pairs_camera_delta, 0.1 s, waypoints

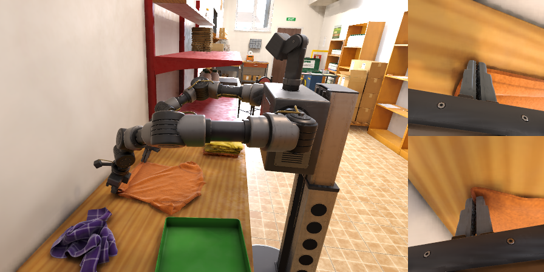R -317 126 1290, -40 90 17, 91 41 -1, 4. L -375 224 1020, -38 74 55, 13 -55 83, 3. Base. Camera 1414, 4 -93 -36

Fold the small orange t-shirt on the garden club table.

R: position x=+18 y=-48 z=-20 rotation rx=+0.1 ry=+0.0 rz=+0.1 grip=-3 | L: position x=+22 y=-45 z=-21 rotation rx=-0.1 ry=+0.3 rz=-0.8 grip=-3 | base forward=+0 left=+0 turn_left=+0.0
